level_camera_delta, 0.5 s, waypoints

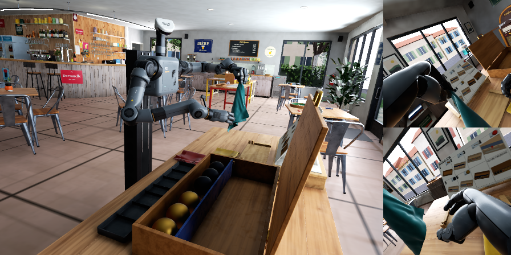R 219 296 1381, 44 36 83, 89 -3 -46, 46, tips 17 16 124, 26 78 125, 6 78 125, -15 78 121. L 322 101 1560, 19 84 -51, -50 53 69, 0, tips 14 -43 123, 24 -50 125, 6 -50 126, -13 -48 121. Base. Camera 495, 1 26 97, 100 -6 0

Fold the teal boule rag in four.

R500504500503501502501t500500500i500499500m500499500r500500500 L499500499500500500500t509465480i498523487m500513492r500500500 B500500500
